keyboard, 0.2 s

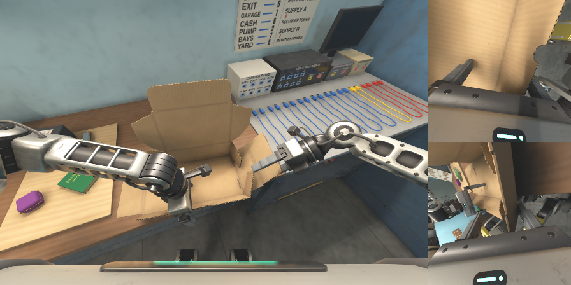R 142 393 199, -77 62 -14, 61 78 12, 75. L -73 478 136, 18 98 -2, 19 -5 -98, 108. Base. Head 0 52. Camera 497, 0 79 62, 100 0 0

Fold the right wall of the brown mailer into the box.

R> x1
